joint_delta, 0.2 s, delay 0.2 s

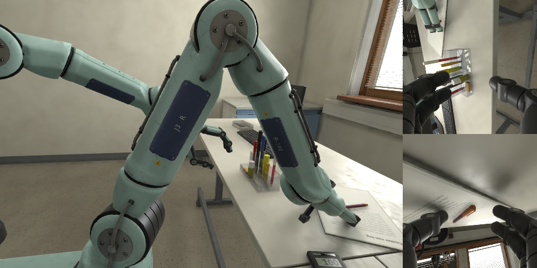R joints 108 -1 16 131 -41 -39 -39, 156 -805 33, 39 -73 -56, 92 35 18, 71, tips 0 -47 176, 15 46 178, -15 47 178. L joints -72 48 -14 87 41 33 -73, 334 -477 138, 1 -74 -67, -1 67 -74, 63, tips 0 43 177, 15 -42 178, -15 -42 178. Torso joints 255. Camera -314 -298 426, 94 -17 -30, -17 -98 3

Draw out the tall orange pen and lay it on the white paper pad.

R500490495497462502547498t500502500i500501500m500500500 L500500500500500500500501t500500500i500499500m500500500
